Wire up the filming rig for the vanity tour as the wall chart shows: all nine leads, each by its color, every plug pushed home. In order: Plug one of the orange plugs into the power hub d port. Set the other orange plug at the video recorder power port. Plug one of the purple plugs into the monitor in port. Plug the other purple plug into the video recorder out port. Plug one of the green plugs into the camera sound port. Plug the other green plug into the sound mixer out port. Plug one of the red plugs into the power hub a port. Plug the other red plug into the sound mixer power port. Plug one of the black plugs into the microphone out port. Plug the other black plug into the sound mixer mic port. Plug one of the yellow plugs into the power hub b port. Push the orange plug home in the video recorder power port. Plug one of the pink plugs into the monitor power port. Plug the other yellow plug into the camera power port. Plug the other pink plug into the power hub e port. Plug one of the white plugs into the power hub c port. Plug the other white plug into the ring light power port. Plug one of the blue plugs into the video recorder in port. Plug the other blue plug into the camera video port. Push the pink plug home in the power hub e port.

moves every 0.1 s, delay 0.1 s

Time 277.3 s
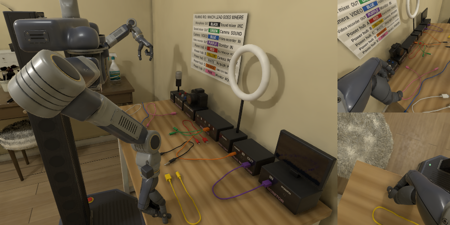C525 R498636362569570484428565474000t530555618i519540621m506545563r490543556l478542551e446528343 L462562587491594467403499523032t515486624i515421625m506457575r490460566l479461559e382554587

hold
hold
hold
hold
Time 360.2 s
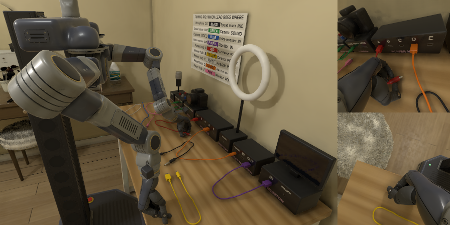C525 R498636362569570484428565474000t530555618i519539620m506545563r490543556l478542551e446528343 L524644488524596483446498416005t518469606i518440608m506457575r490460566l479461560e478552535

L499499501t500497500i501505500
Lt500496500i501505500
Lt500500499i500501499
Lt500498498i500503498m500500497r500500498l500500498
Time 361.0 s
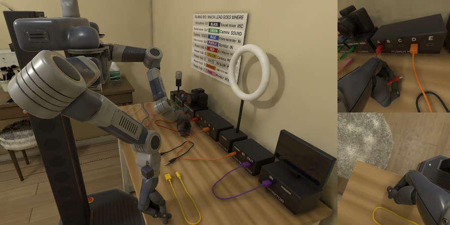C525 R498636362569570484428565474000t530555618i519539620m506545563r490543556l478542551e446528343 L524643488524596483446498416002t518466606i519443608m507456571r490460563l479461557e478552535

Lm500500497l500500498
Lm500500497r500500497l500500498
hold
Lm500500497r500499498l500499498
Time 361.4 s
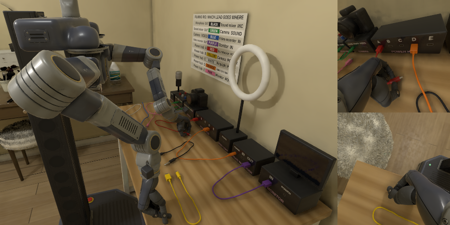C525 R498636362569570484428565474000t530555618i519539620m506545563r490543556l478542551e446528343 L524643488524596483446498416002t518466606i519443608m507456566r490460559l479460554e478552535

hold
Lt501494497i501507496m500499498r500499499
Lt501490495i501511494r500499499l500499499
L499498500m500499499r500499498
L499495500t501489495i502511494m500500499l500499498
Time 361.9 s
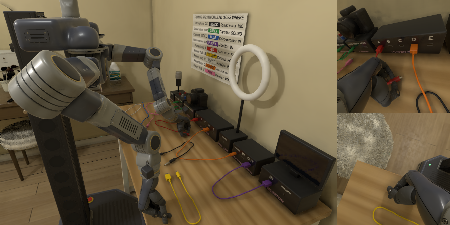C525 R498636362569570484428565474000t530555618i519539620m506545563r490543556l478542551e446528343 L524643488524596483446498416001t518466606i519444607m507455564r490458558l479459553e478552535

L499492500m500500499r499499498
L499491501
L499489501
L499487500
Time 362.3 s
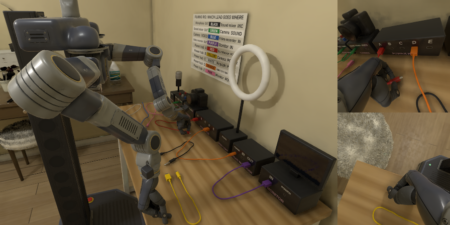C525 R498636362569570484428565474000t530555618i519539620m506545563r490543556l478542551e446528343 L524639488524596483446498416001t518466606i519444608m507455563r490458556l478458551e478549536

L499487501500499500500
L497489504500497500500
L496490505500495500500
L495490506500494500500
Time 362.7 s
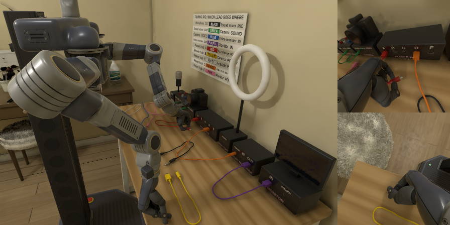C525 R498636362569570484428565474000t530555618i519539620m506545563r490543556l478542551e446528343 L524634489525596484449498414001t518466606i519444608m507455563r490458556l478458551e478546538

L494491507500494500500
L494492508500493500500
L494493511501492500500
L492495514501492500500e498502506
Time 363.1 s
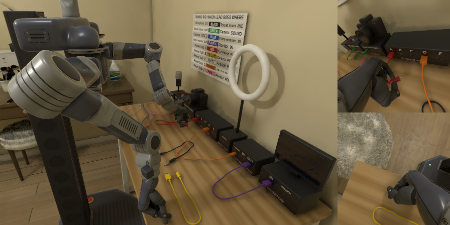C525 R498636362569570484428565474000t530555618i519539620m506545563r490543556l478542551e446528343 L521631493526596487459499409001t518466606i519444608m507455563r490458556l478458551e478545539

L490496517501491500500
L488496521501490500500
L487495526501489499500
L485495530502488499500
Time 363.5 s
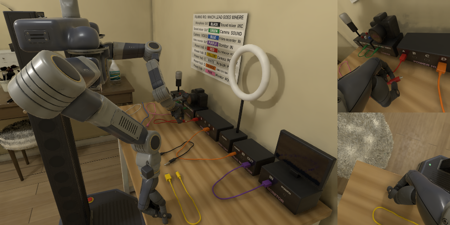C525 R498636362569570484428565474000t530555618i519539620m506545563r490543556l478542551e446528343 L517629502528596492473500404001t518466606i519444608m507455563r490458556l478458551e476545544

L484497533502488500500
L484499537502487500500
L485500538502486500500
L485499536502487500500
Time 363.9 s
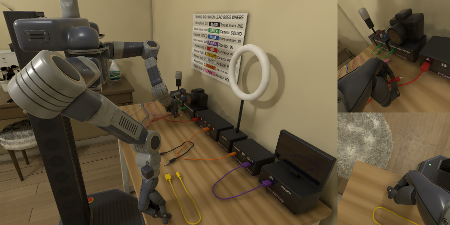C525 R498636362569570484428565474000t530555618i519539620m506545563r490543556l478542551e446528343 L511629518529596501493503400001t518466606i519444608m507455563r490458556l478458551e472544553

L487499535502487500500e488502520
L488500536502487500500
L489502535503487500500
L490502533503487501500
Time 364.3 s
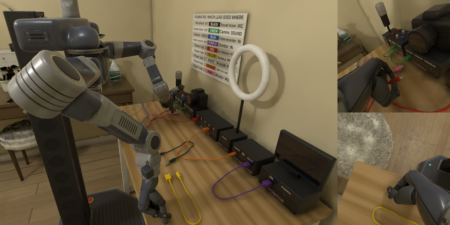C525 R498636362569570484428565474000t530555618i519539620m506545563r490543556l478542551e446528343 L506629535528595510513507401001t518466606i519444608m507455563r490458556l478458551e467544561

L491502530502488501500
L492501528502489500500
L493501526503490500500
L495502523503492501500
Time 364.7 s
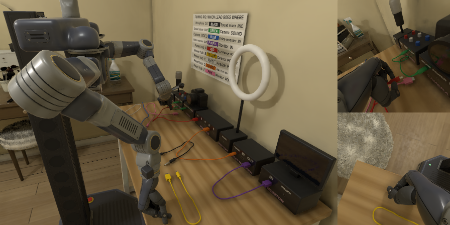C525 R498636362569570484428565474000t530555618i519539620m506545563r490543556l478542551e446528343 L503630547525595518530510405001t518466606i519444608m507455563r490458556l478458551e463544566

L497504521502494501500
L498505519501495500500
L499506518501496500500
L500506517501497500500
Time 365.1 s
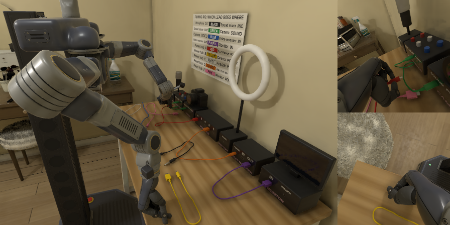C525 R498636362569570484428565474000t530555618i519539620m506545563r490543556l478542551e446528343 L502632556523595522537513408001t518466606i519444608m507455563r490458556l478458551e461545568

L501506515501498500500
L500506513501498500500
L500504510501498500500
L500502505
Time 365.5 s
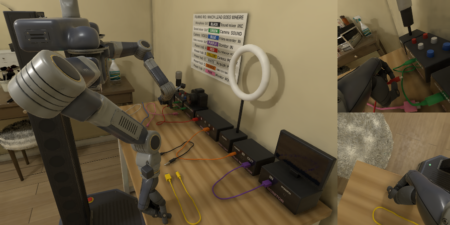C525 R498636362569570484428565474000t530555618i519539620m506545563r490543556l478542551e446528343 L503635562522595524540514410001t518466606i519444608m507455563r490458556l478458551e460546569

hold
hold
hold
L506501503500501499500e499504500
L513502506
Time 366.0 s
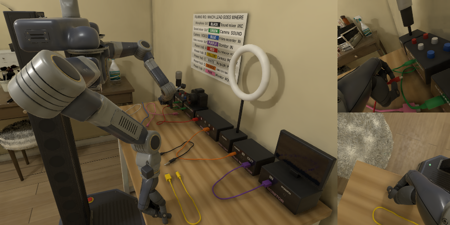C525 R498636362569570484428565474000t530555618i519539620m506545563r490543556l478542551e446528343 L503635562522594525540514410001t518466606i519444608m507455563r490458556l478458551e460547569

L515502508
L516500507
L513499506
L509499504
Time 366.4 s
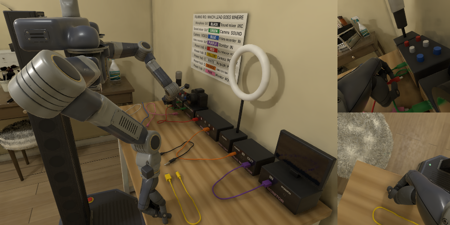C525 R498636362569570484428565474000t530555618i519539620m506545563r490543556l478542551e446528343 L510636565522594524540514409001t518466606i519444608m507455563r490458556l478458551e462548567

L506499503
L504499502
L502499501
hold
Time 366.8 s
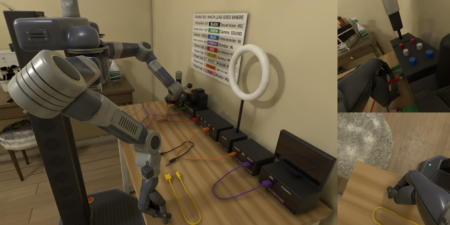C525 R498636362569570484428565474000t530555618i519539620m506545563r490543556l478542551e446528343 L513635566522594524540514409001t518466606i519444608m507455563r490458556l478458551e463548566

hold
hold
L500499501
L501499502
hold
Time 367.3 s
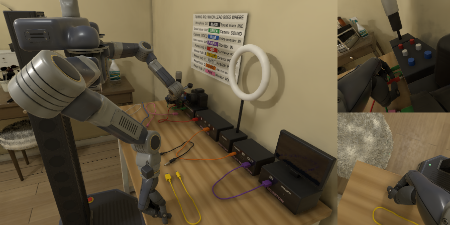C525 R498636362569570484428565474000t530555618i519539620m506545563r490543556l478542551e446528343 L514635567522594524540514409001t518466606i519444608m507455563r490458556l478458551e463548566

L501500501
L502500501
L501499502
L501499502
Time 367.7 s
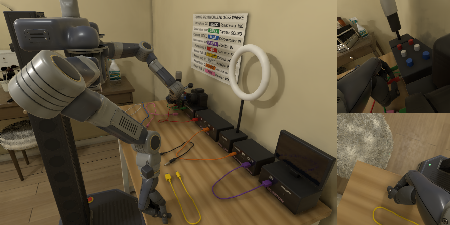C525 R498636362569570484428565474000t530555618i519539620m506545563r490543556l478542551e446528343 L515635567522594524540514409001t517466606i519444608m507455563r490458556l478458551e463548566

L502500502
hold
Ri505476483
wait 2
Ri506475482 L502499501
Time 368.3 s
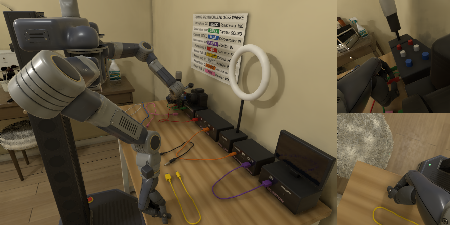C525 R498636362569570484428565474000t530555618i519540621m506545563r490543556l478542551e446528343 L515635567522594524540514409001t517465606i519444608m507455563r490458556l478458551e463548566

L503499502
L504499503
L504499503
L505499503t503490496m500500499
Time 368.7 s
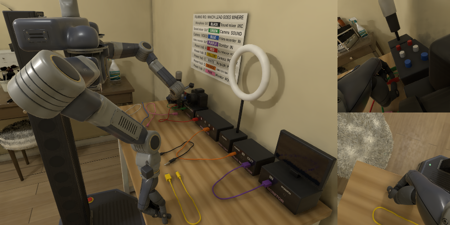C525 R498636362569570484428565474000t530555618i519540621m506545563r490543556l478542551e446528343 L516635567522594524540514409001t516465606i519444608m507455563r490458556l478458551e463548565

L505500503
L505500503
hold
hold
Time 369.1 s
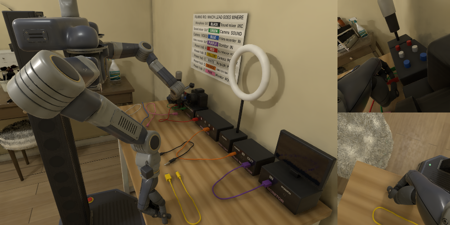C525 R498636362569570484428565474000t530555618i519540621m506545563r490543556l478542551e446528343 L516635568522594524540514409001t516465606i519444608m507455563r490458556l478458551e464548565

hold
Ri506475482
L502499502
hold
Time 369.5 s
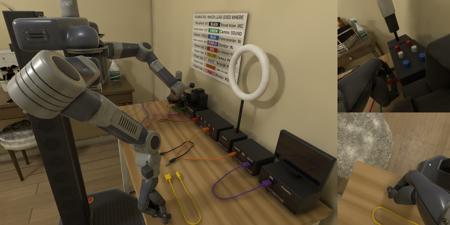C525 R498636362569570484428565474000t530555618i519540621m506545563r490543556l478542551e446528343 L517635568522594524540514409001t516465606i519444608m507455563r490458556l478458551e464548565

L504500503
L505500503
L505500503
L506499503
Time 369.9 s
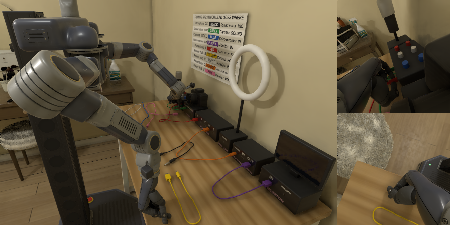C525 R498636362569570484428565474000t530555618i519540621m506545563r490543556l478542551e446528343 L517635568522594525540514409001t516465606i519444608m507455563r490458556l478458551e464548564

hold
L506500504
Lt505490496
hold
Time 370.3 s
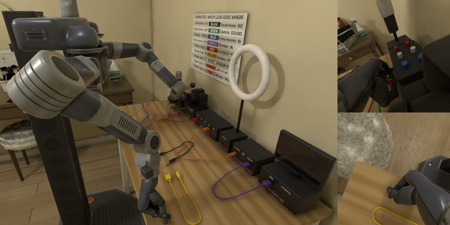C525 R498636362569570484428565474000t530555618i519540621m506545563r490543556l478542551e446528343 L517635568522594525540514409000t515465606i519444608m507455563r490458556l478458551e464548564

hold
L502500502
L499500501
L496500501
L495500500
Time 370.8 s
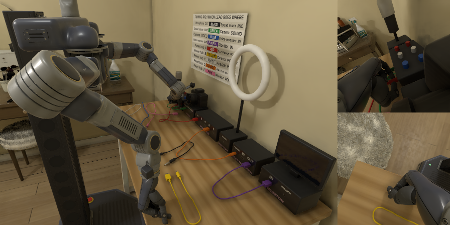C525 R498636362569570484428564474000t530555618i519540621m506545563r490543556l478542551e446528343 L517635568523594524539514409001t517466606i519444608m507455563r490458556l478458551e464548565

L495500500
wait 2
L498500500t502492497i501508495
L499500501500500500500t501497499i501503499
L499500501t500501500i500499500
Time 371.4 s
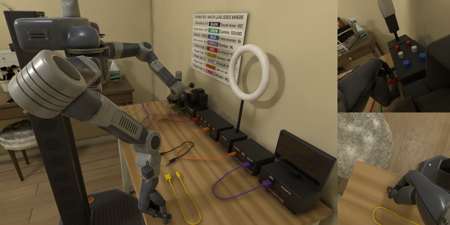C525 R498636362569570484428565474000t530555618i519540621m506545563r490543556l478542551e446528343 L517635568522594524539514409001t518466606i519444608m507455562r490458556l478458551e463548565

Lt500502500i500498500
Lt500504500i499497499
Lt500504500i499496500
Lt500506502i499492500m500501505r500500503l500501501
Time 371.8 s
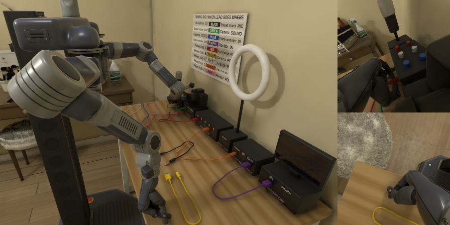C525 R498636362569570484428565474000t530555618i519540621m506545563r490543556l478542551e446528343 L516635568522594525539514409006t518469606i518442607m507455562r490458556l478458551e463548565

Lt499503500m500502507r500501504l501502505
Lt499500499i499493500m500501509r500502507l500501504
L498498501i499494501m500500506r500501504l500501503
L496490501i499495501m500499504r500499503l500500502
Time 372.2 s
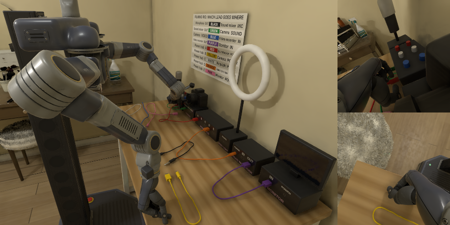C525 R498636362569570484428565474000t530555618i519540621m506545563r490543556l478542551e446528343 L517635567522594525539514409011t517472607i518436607m507457571r490459562l478460555e463547565

L494481499t500499500m500499502r500500502
L492480497499502500500i500501500r500500502l500500502
L491485495498503500500i500503500m500500501
L491489490498505500500r500500502l500500502
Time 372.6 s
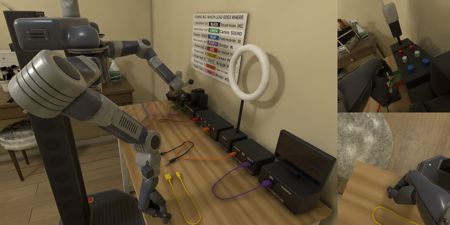C525 R498636362569570484428565474000t530555618i519539621m506545563r490543556l478542551e446528343 L514628567523594523538514408012t517471606i517433608m507456573r490459564l478460557e461542569

L491492484497507500500
L491493478496508500500r500501501l501500501
L492493474496508500500
L493494470497508500500l501501501
